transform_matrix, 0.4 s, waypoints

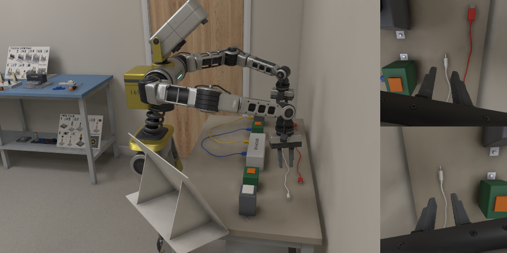R 585 -274 129, 8 -8 -99, -98 -18 -6, 28. L 573 325 129, 2 8 -100, 97 -24 1, 28. Base. Camera 529 -1581 806, -22 90 -37, 98 22 -4
right matrix: 0.176 -0.981 0.079 0.585 -0.980 -0.182 -0.080 -0.274 0.092 -0.063 -0.994 0.129; gripper: 0.028
left matrix: 0.235 0.972 0.024 0.573 0.969 -0.236 0.075 0.325 0.079 0.005 -0.997 0.129; gripper: 0.028
base: 0.000 0.000 0.000

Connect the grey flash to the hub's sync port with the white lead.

right matrix: -0.008 -0.999 0.053 0.602 -0.998 0.004 -0.065 -0.306 0.065 -0.053 -0.996 0.076
left matrix: 0.013 1.000 0.004 0.587 0.997 -0.013 0.070 0.315 0.070 0.003 -0.998 0.075
